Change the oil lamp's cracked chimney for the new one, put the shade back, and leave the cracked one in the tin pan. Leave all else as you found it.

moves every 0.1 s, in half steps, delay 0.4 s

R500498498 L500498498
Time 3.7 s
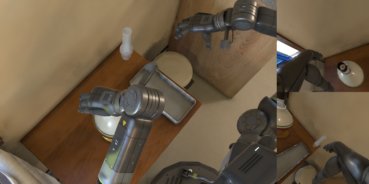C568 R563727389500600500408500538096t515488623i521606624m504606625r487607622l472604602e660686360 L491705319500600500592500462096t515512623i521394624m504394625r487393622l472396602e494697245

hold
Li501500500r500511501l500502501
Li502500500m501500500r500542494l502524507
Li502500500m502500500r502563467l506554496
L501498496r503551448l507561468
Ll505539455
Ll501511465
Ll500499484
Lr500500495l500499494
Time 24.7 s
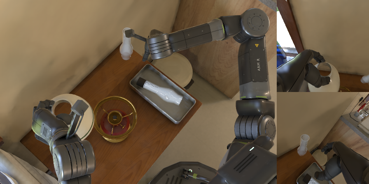C568 R525753395478598499530508595069t515505624i524589626m507589626r490540566l479539560e603702389 L463692313517580558596500472048t515486624i523423625m506423625r490457556l478458551e482708219

R501502535513492537500
R501504535513492537500
R502504533512492535500
R503502525509494526500
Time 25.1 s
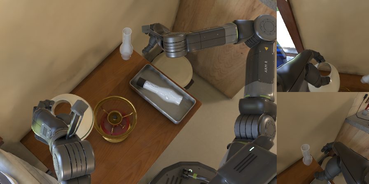C568 R524752404451587507521504598069t515505624i524589626m507589626r490540566l479539560e620714390 L463692313517580558596500472048t515486624i523423625m506423625r490457556l478458551e482708219

R503500517506496520500 Lt500482497
R501498506504498511500
hold
R500496498
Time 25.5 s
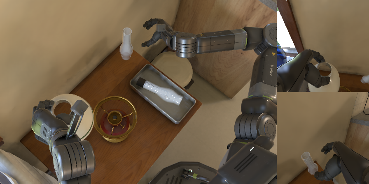C568 R523753411433574509515501599069t515505624i524589626m507589626r490540566l479539560e629721388 L463692313517580558596500472048t515486624i523423625m506423625r490457556l478458551e482708219

hold
hold
R490508500t500506500i500497500m500495500e487476504 Lt503482498
R477518502
R461528503m500495500
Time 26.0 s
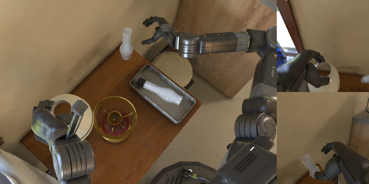C568 R523753413428569510514500599069t515505624i524589626m507589626r490540566l479539560e633723387 L462692312517580558596500472048t514486624i523424625m506423625r490457556l478458551e482708219

R452538505t500503500i500497500m500496500
R444540505i500497500
R446538504i500497500
R459530502t500501500i499500500m500499500e448500506
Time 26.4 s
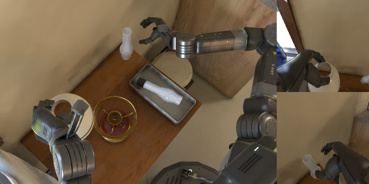C568 R519757413428569510514500599060t515510624i524586626m506584626r490540566l479539560e628719388 L463692312517580558596500472048t515487625i523424625m506423625r490457556l478458551e483707219

R471518501t501507500i499498500m500496499r500500499l500500499e464510505
R488508500t500501500i500500499m500499500r500501500l500501500
R496500499t500499500i500498500m500501500r500501500
Rr500500501
